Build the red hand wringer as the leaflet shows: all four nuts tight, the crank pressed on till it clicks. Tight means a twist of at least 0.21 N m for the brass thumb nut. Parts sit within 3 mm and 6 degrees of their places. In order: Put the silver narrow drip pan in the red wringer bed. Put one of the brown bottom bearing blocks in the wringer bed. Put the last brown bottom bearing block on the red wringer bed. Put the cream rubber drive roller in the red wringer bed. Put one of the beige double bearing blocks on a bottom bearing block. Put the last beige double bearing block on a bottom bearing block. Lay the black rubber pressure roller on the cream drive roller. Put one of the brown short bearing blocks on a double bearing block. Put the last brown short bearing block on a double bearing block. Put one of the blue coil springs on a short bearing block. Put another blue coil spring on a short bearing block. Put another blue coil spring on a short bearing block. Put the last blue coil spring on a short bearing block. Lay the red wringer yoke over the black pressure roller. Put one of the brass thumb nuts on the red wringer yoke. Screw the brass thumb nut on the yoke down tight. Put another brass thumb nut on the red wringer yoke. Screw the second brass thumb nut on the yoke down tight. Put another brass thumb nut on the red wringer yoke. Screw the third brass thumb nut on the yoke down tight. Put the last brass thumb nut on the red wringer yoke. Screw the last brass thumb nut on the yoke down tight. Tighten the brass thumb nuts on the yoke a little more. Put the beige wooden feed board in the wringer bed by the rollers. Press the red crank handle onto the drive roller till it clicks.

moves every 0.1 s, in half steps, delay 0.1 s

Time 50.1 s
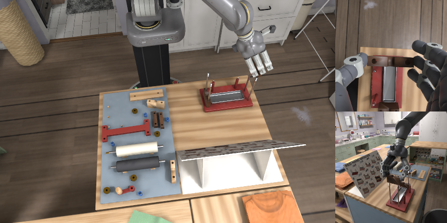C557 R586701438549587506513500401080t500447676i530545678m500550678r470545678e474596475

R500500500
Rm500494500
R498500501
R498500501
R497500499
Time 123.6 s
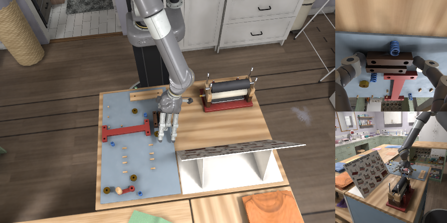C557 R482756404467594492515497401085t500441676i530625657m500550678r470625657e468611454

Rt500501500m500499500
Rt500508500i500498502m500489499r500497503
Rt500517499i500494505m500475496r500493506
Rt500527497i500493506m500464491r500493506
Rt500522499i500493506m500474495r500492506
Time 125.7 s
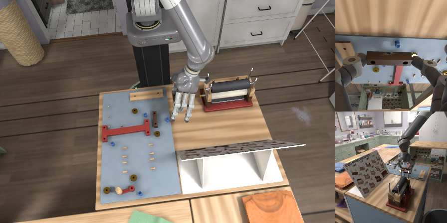C557 R505727414467594491514495401080t500444676i530601673m500547678r470597675e474597474

R593426545i500495502r500499500e524490525
R597428547r500498501
R595438544i500497501m500490499r500498501
R585452540
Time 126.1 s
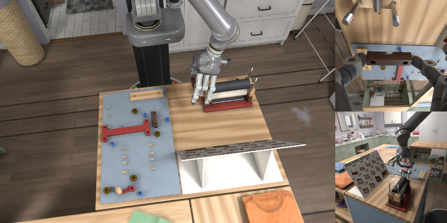C557 R523712423467594491514495401079t500444676i530597675m500547678r470597675e478595478

R563474529
R537498519
R517510508502500499500
R505508502i500502500m500491499r500501500
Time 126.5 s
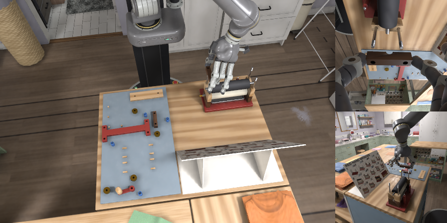C557 R537706429467594491514496401079t500444676i530595676m500547678r470595676e484596478

hold
Ri500501500m500488499
Rt500513499i500503498m500478496r500504498
Rt500523498i500504498m500466492
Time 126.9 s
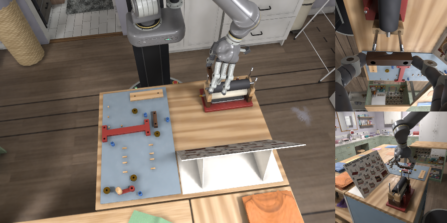C557 R538707430467594492514496401079t500444676i530597675m500547678r470597676e484596477

Rt500528496i500501499m500460489r500501499
R497500499t500528496i500498501m500460489r500498501
Ri500496502r500497502
R497500499r500497501
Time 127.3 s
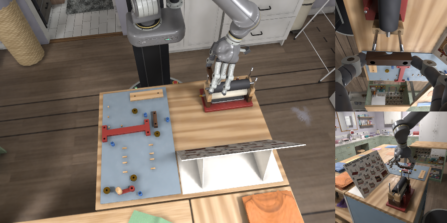C557 R538707430467594492514496401077t500445676i530598674m500545678r470598674e484596477

Ri500498501m500461490r500497501
Rt500522497i500498501m500469493r500497501
Rt500515499i500496502m500478496r500497501
R501506502501500502500t500509499m500487498
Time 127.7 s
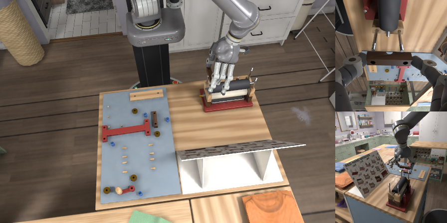C557 R538707429467594492514496401077t500445676i530595676m500546678r470594676e484596477

R501512502t500510500i500501500m500483498r500501500
R501512502t500519498i500506497m500471494r500506498
R501508502t500527496i500505498m500459489r500505498
R501506502t500528496i500501499r500501499
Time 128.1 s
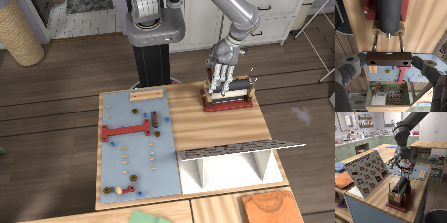C557 R538709430466594492514497401078t500445676i530596676m500546678r470597676e485597476

R500506500r500498500
R500506500i500498501r500498501
R499506503i500499501
hold
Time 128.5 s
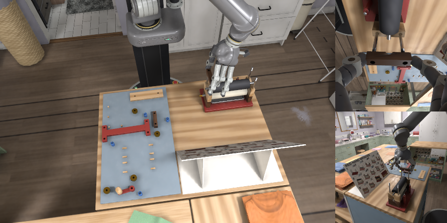C557 R538711430466594492514497401077t500445676i530596676m500545678r470596676e485598476

Rt500527496i500499500m500462490r500499501
hold
Rt500528496i500499500m500460489
R500502500
R500508500
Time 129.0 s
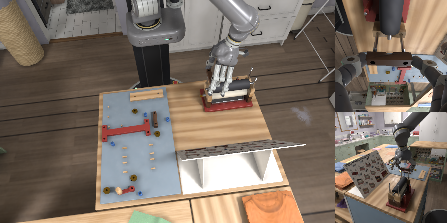C557 R538711430466594492514497401077t500445676i530595676m500546678r470595677e485598476

R500516500
R500516500
R500512500
R500508500
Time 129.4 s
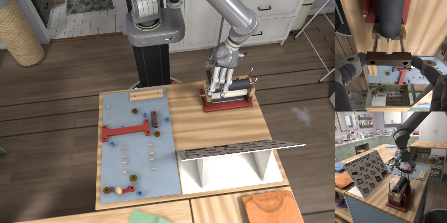C557 R538714430466594492514497401077t500445676i530595676m500546678r470595677e486598474

R500506500
R500506500
R500506500
R500506500
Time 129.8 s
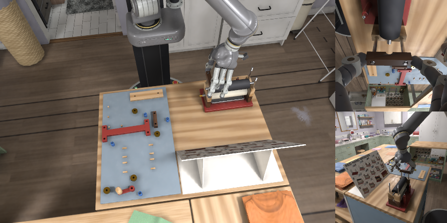C557 R538716430466594492514497401077t500445676i530595676m500545678r470595677e486599473

hold
hold
hold
R500514500
R500530500
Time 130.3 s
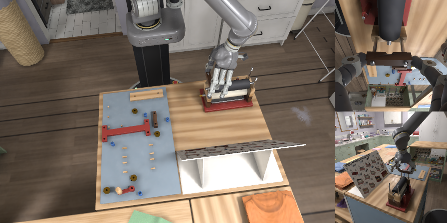C557 R538716430466594492514497401077t500445676i530595676m500546678r470595677e486599473

R500538500
R499538498
R500534500500500500500e506516478
R500528500
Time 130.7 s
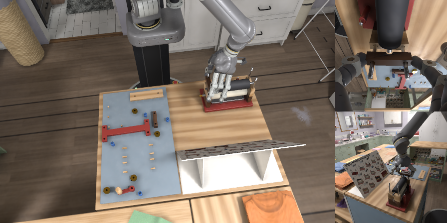C557 R538724430466594492514497401077t500445676i530595676m500546678r470595677e488602470

R500520500
R500512500
hold
hold
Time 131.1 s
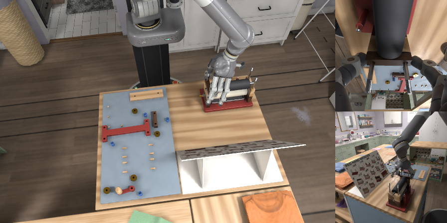C557 R538728430466594492514497401077t500445676i530595676m500546678r470595677e489604467

hold
hold
hold
Rt500514499m500479497
Rt500501500m500499500
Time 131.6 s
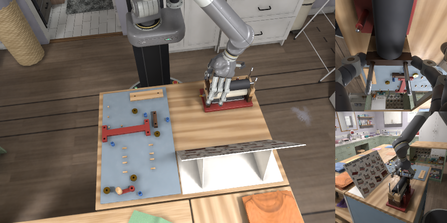C557 R538728430466594492514497401077t500445676i530595676m500545678r470595677e489604467

Rt500499500m500501500
Rt500498500m500502500
R499492498
R499480498
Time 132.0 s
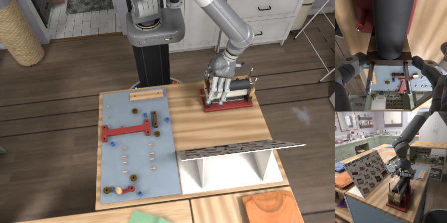C557 R538728430466594492514497401082t500443676i530595676m500548678r470595677e489604467

R498470501t500488500i500530481m500498500r500527483
R498464501t500492500i500527483m500492499
R501472502t500499500i500514491m500494499r500514491
R501488502t500508501i500495503m500490499r500499501
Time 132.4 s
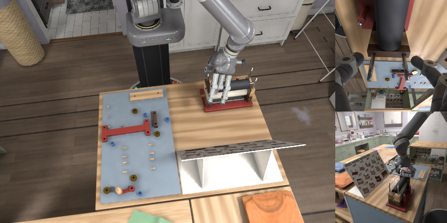C557 R538722430466594492514497401087t500435677i530616664m500546678r470615665e487602470

R500498500t500506499i500506495m500515500r500506494
Rt500503499m500516501
R501500502r500505496
Rm500506500r500503497
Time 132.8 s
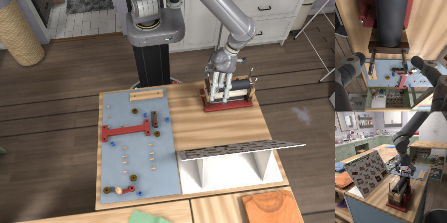C557 R538721430466594492514497401088t500441676i530621660m500552678r470619662e487601471

Rr500505496
R501500502
Rr500503497
hold
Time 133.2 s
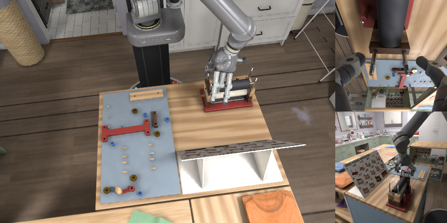C557 R538721430466594492514497401094t500440676i530624657m500557678r470624658e487601471

Rr500501499
hold
R500496500t500501500m500499500
R496478500t500501500
R487456501t500501500
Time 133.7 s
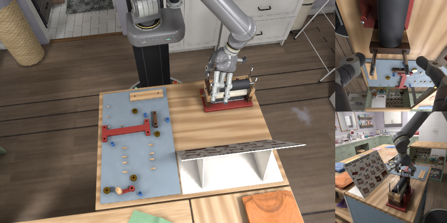C557 R538721430466594492514497401094t500441676i530624657m500557678r470625656e487601471

R468442501500500496500t500500499
R444442502501502493500t500499500
R414454502502502488500t500499500
R391472504503500486500
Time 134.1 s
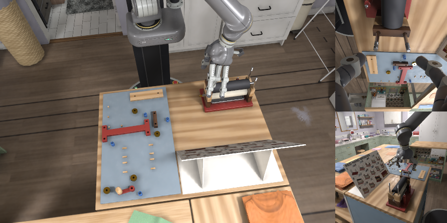C557 R531709431469595492514497401093t500441676i530624657m500557678r470625657e480594481

R380494500503500486500
R382518488502502484500
R391540471502502484500
R400556456503502486500
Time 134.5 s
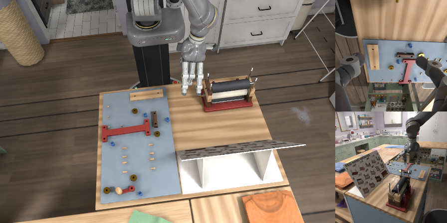C557 R506708431481598493514496401093t500440676i530624657m500557678r470625657e469586501

R413566444503500486500
R424572435501500487500
R431578432499502487500e453528411
R438580433500502489500
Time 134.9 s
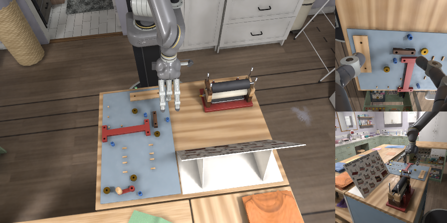C557 R486722419492600495513496401093t500440676i530624657m500557678r470625657e463588492

R449578443500500489500
R463570455499500492500
R477556473
R489542485497500499500
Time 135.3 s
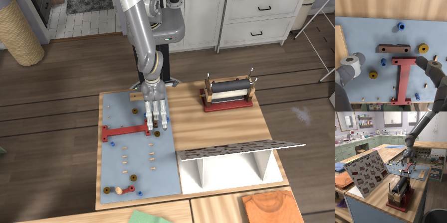C557 R474739407500600496512496401093t500440676i530624657m500557678r470625657e452597473

R498524494497500499500
hold
hold
hold
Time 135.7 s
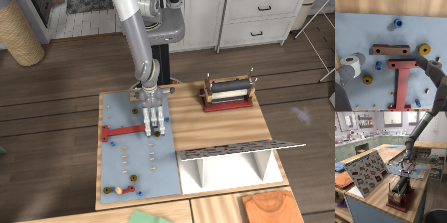C557 R473745405501600495512495401093t500440676i530624657m500557678r470625657e451600469

R502500499
hold
hold
R501500497
hold
